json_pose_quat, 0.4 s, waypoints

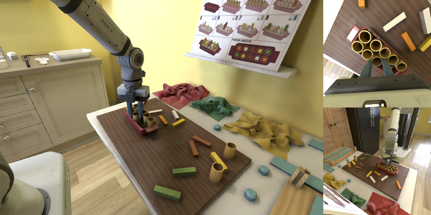R 450 179 72, 0 0 -100, 77 -64 0, 30. Camera 285 -316 404, 43 75 -51, 87 -50 1
{"arm": {"position": [0.450, 0.179, 0.072], "rotation": [0.002, -0.906, -0.424, -0.001], "gripper": 0.030}}

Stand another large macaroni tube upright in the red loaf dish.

{"arm": {"gripper": 0.045}}
